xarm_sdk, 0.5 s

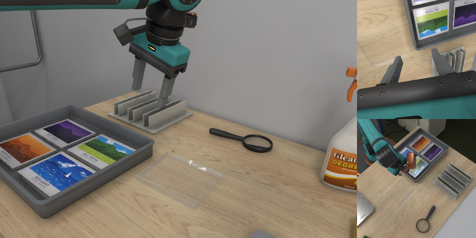R 675 -109 200, 0 31 -95, -4 95 31, 63. Camera 278 -505 400, 71 56 -42, 63 -78 2
arm.set_servo_cartesian([675.2, -109.5, 199.8, 162.1, 1.1, -177.6])
arm.set_gripper_position(485)

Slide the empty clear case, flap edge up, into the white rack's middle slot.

arm.set_servo_cartesian([712.7, -232.0, 155.2, 147.2, 2.3, -176.1])
arm.set_gripper_position(346)
